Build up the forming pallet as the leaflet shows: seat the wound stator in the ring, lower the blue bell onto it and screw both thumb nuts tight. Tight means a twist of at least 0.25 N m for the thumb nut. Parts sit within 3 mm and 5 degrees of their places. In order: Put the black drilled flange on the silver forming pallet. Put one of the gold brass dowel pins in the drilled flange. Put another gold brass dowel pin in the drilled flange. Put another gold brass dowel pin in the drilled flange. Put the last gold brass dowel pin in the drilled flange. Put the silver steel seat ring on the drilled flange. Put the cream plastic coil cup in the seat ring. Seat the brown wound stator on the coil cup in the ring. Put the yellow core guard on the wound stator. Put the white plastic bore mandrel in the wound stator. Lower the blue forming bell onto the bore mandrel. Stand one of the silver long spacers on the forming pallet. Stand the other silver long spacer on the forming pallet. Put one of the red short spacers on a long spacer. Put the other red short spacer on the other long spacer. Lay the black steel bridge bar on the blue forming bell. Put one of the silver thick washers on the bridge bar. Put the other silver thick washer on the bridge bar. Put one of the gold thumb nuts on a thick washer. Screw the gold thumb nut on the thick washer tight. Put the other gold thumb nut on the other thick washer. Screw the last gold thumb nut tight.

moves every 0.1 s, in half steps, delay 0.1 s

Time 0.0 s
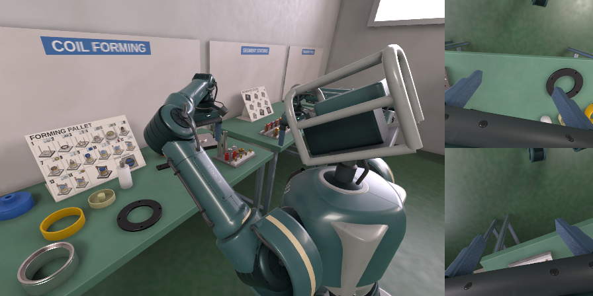C526 R575593463500600500422500437110e646543439 L483581424499600499423499437110e472539351

hold
R500496500 L500496500
R500484500e500484500 L500484500e500484500
R500466500e500466500 L500466500e500466500
R500452500e500454500 L500452500e500454500
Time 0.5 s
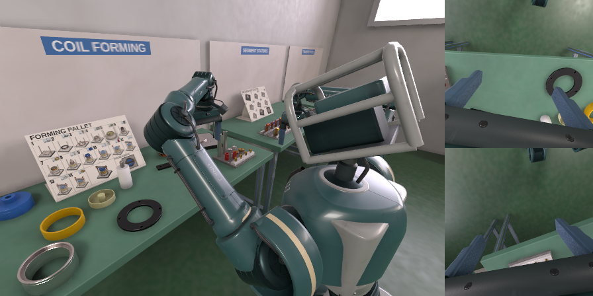C526 R575591463500600500422500437110e646542439 L483579424499600499423499437110e473538351

R500444500e499452498 L500444500e504452502
R500450500e499454498 L501450502e503456500
R500456500e499456498 L500456500e500458500
R500460500e500458500 L500460500e500458500
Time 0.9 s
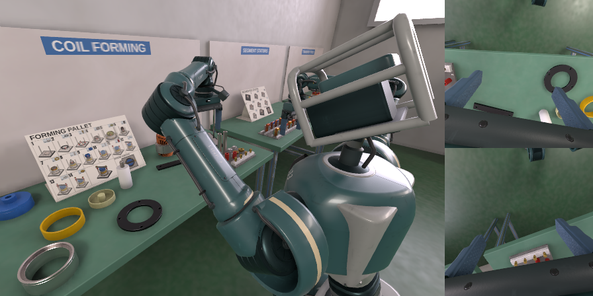C526 R575580463500600500422500437110e646532438 L483568424499600499423499437110e473528352

R500458500e500458500 L500458500e500458500
R500460500e500460500 L500460500e500458500
R500464500e501462502 L500464500e497460500
R500476500e502466503 L500476500e496464498
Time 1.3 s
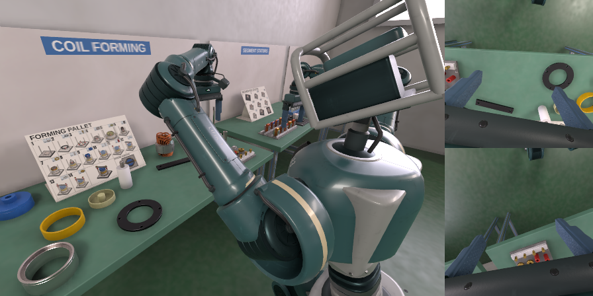C526 R575571463500600500422500437110e646523438 L483559424499600499423499437110e473519352

hold
R500500500
hold
hold
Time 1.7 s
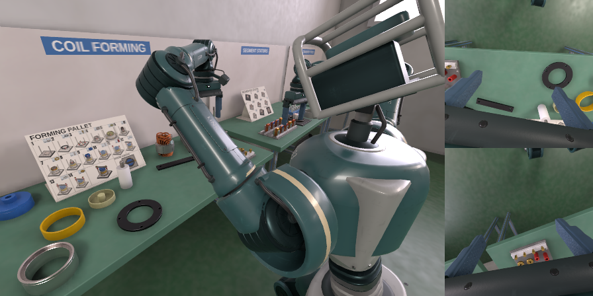C526 R575569463500600500422500437110e646519439 L483558424499600499423499437110e473515351

hold
L496498495503492500500
L491496489507482502500
L485494481511466504500
L480492475516452505500
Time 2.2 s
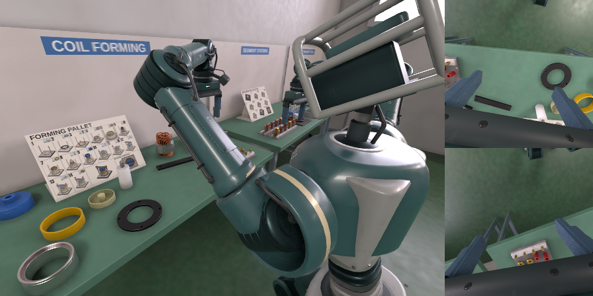C526 R575569463500600500422500437110e646519439 L482557423499600501426500432110e472514349

L473490465522436506500
L467486457525424506500e494472416
L464484450529418505500e500472409
L462484448534414502500e489490407
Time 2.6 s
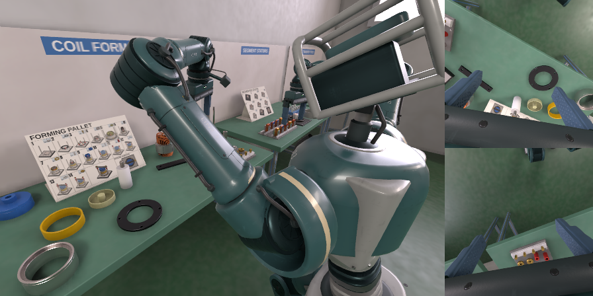C526 R575569463500600500422500437110e646519439 L477555416491599514462510408110e469510335

L461486449538412496500e473514410
L461486449542414493500e462532415
L461484449545416490500e459544421
L460482448547416489500e465546426
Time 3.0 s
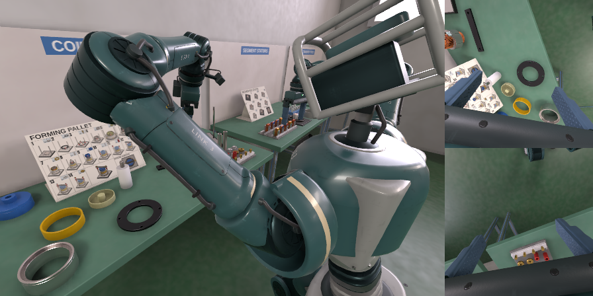C526 R575569463500600500422500437110e646519439 L469552405477592531523536410110e465511316

L460482448549420482500e468554426
L462482448554424476500e470564425
L462482448558428473500e475568428
L460482448558428473500e478572436
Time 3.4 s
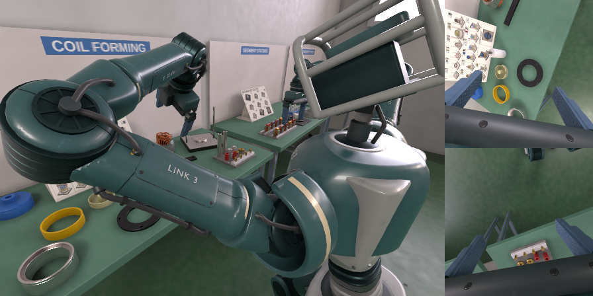C526 R575569463500600500422500437110e646519439 L461548394465581547570556456110e457523300

L461482447561432471500
L462482448564438465500
L465482451564446465500
L466484453560450466500
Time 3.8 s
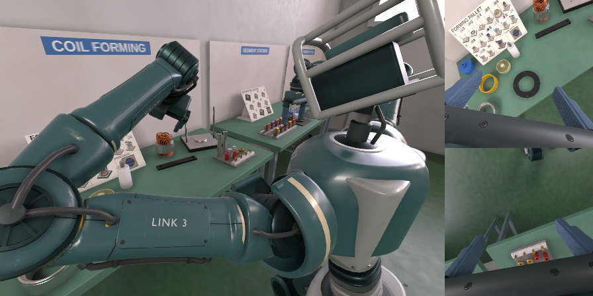C526 R575569463500600500422500437110e646519439 L453544383454565561588543520110e454539285

L471486459552458470500
L477488467542468475500
L484492477528478484500
L489494486518486491500
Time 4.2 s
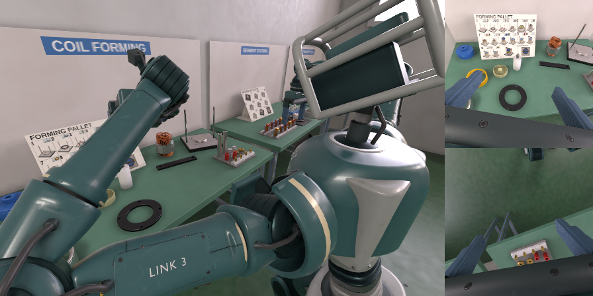C526 R575569463500600500422500437110e646519439 L447541375447550568582509557110e455552276

L495496494509492495500
hold
hold
hold
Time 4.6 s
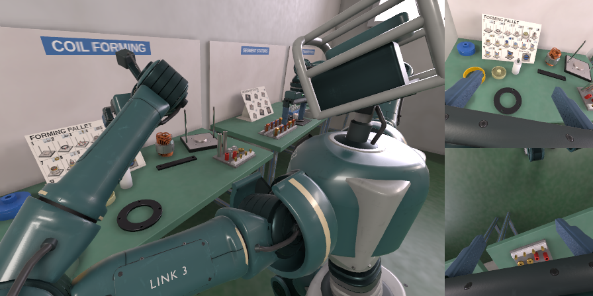C526 R575569463500600500422500437110e646519439 L445540373444547568578500563110e456554275

R500500500500502500500
R498500501501506502500
R498498504504510502500
R498498504505516504500
R496498505506522505500
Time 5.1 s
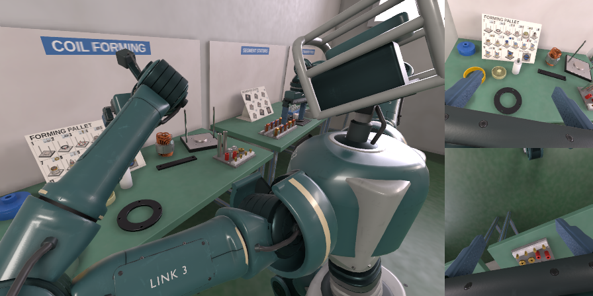C526 R575569463500600501420500440110e646519438 L445540373444547568578500563110e456554275

R496498508508528504500
R495496509509532505500
R495494509510536510500
R496492511511542511500
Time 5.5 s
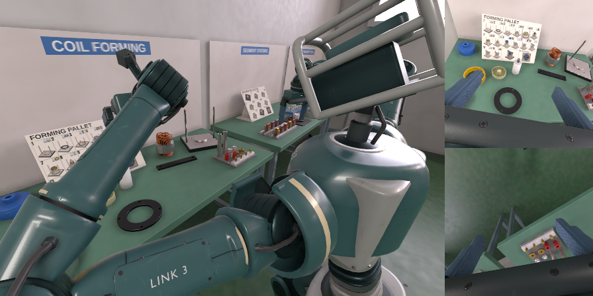C526 R574568465497600507410500457110e647518436 L445540373444547568578500563110e456554275

R495492514511546514500 L500500500
R493490513512550516500
R494488515513554520500
R494486515511556524500
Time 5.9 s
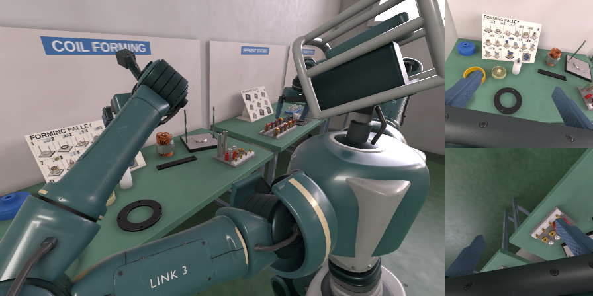C526 R573567467491598517401493488110e649516433 L445541373444547568578500563110e456554275

R494486515511558527500
R494484515509560528500
R494482515507560532500
R494480515505560536500
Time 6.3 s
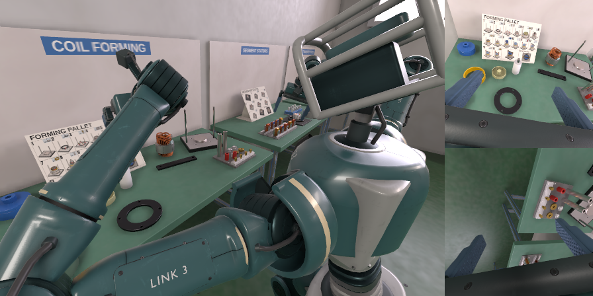C526 R572564471483594531408474529110e651515428 L445541373444547568578500563110e456554275

R495480514505560539500
R495478514505560542500
R496476511501560544500
R496474508498556547500
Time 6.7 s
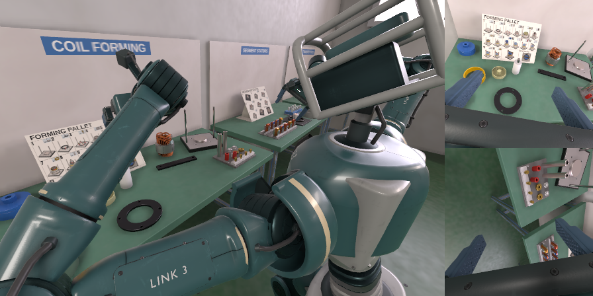C526 R570559474474586544440450562110e655513423 L445541373444547568578500563110e456554275

R496474508498554550500
R498476507496552551500
R498476504494548550500
R498474504491544550500
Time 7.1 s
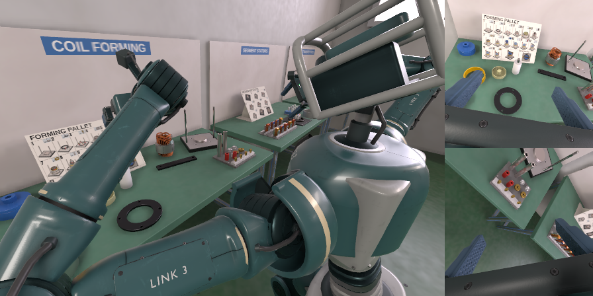C526 R570554475465576555489438578110e658513416 L445541373444547568578500563110e456554275

R498476501491540550500
R500476500491536550500
R500478497489534549500
R499480498487530545500
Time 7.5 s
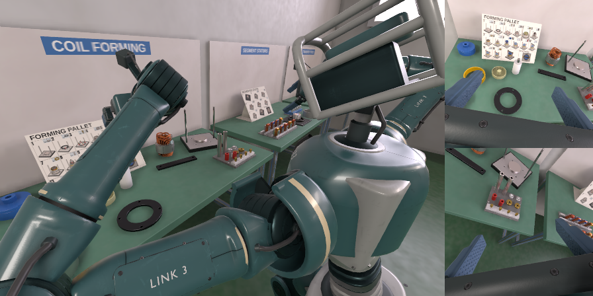C526 R569549476457565562534448578110e662513410 L445541373444547568578500563110e456554275

R498482497487526543500
R499482496488524540500
R501484494488520537500
R501484494490516533500e511508489
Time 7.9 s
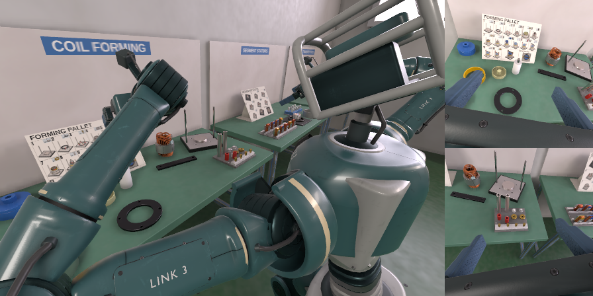C526 R569545475450556566563471572110e664514405 L445541373444547568578500563110e456554275

R502488496491514527500e511508491
R499490496491512525500
R499492496493510521500
R500492497494506515500
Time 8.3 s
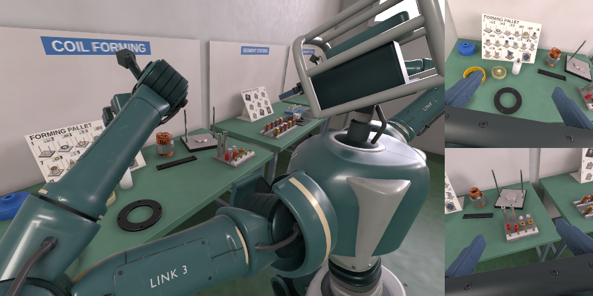C526 R569542474446550568575491566110e666515403 L445541373444547568578500563110e456554275

R502496499496504511500
R500498500498502507500
hold
hold
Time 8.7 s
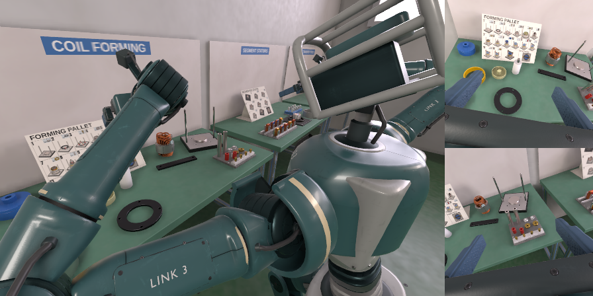C526 R569541474444547569578500563110e667516402 L445541373444547568578500563110e456554275

hold
hold
B505497498
B514492495
B524487492
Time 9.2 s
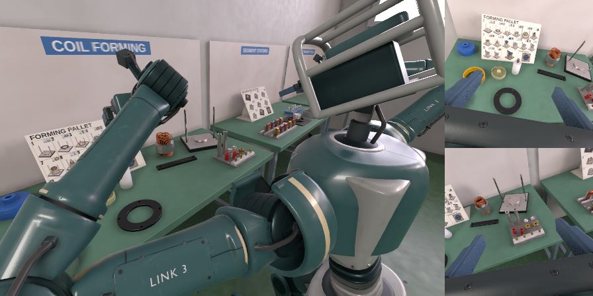C526 R570540474444547569578500563110e667516402 L445540374444547569578500563110e456554275

B534481489
B542476487
B549472484
B554470482
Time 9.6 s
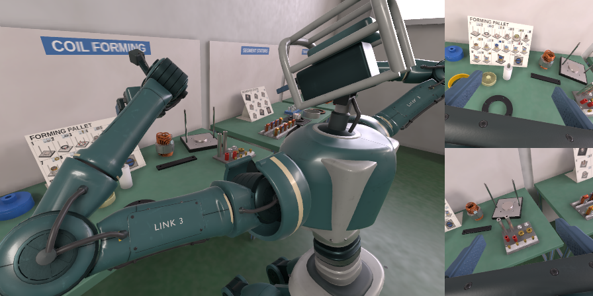C526 R571541492447547571580500560110e666516414 L443540396447547571580500560110e451554294

B557468481
B558467481
B559466481
B557467481
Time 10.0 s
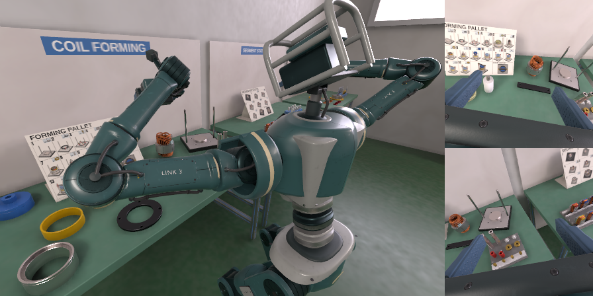C526 R575541520451547573583500556110e666516436 L442541431451547573583500556110e444554327

B554469482
B548473484
B541477486
B533481489
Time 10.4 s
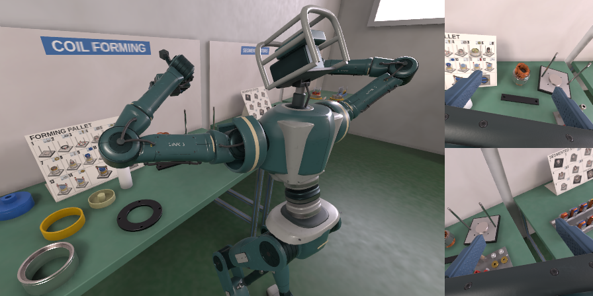C526 R580541545455547576586500551110e666516457 L443541463455547576586500551110e440554361

B524486492
B515492495
hold
hold
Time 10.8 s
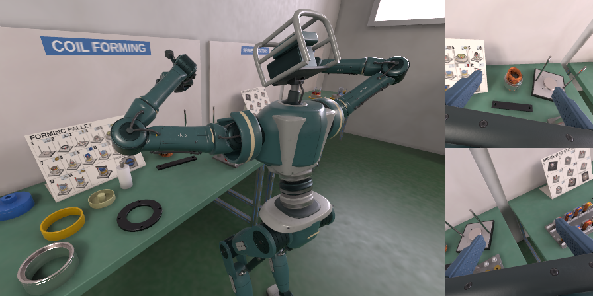C526 R583541555456547577587500550110e667516467 L444541476456547577587500549110e438554377

hold
hold
hold
L494514492496498498460
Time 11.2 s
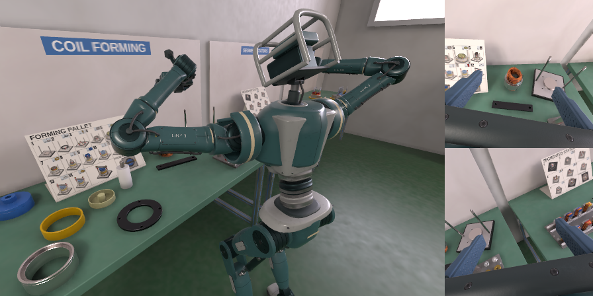C526 R583541554456547577587500550110e667516467 L444541475456547577587500549110e438554377

L484530479494498495460
L472552466487496490460
L462572454480492487461
L455588441476490486500
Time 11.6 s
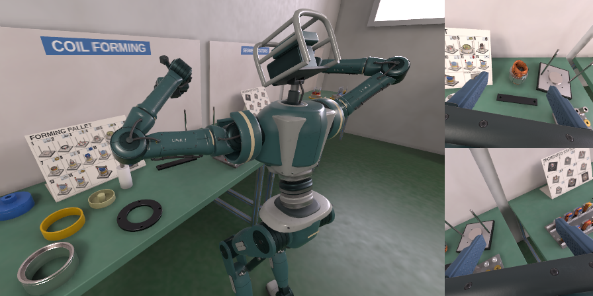C526 R583541554456547577587500550110e667516467 L440548470457554572586499552088e438559374

L451598434474490482500
L451602429473490481500
L455602429473490481500
L460602425473490481500
